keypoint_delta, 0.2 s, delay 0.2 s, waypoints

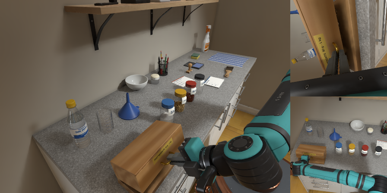R 79 433 316, -60 64 49, 50 77 -40, 6. Camera 530, -1 53 85, 100 1 0

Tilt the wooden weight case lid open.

R396403590548564461549544460
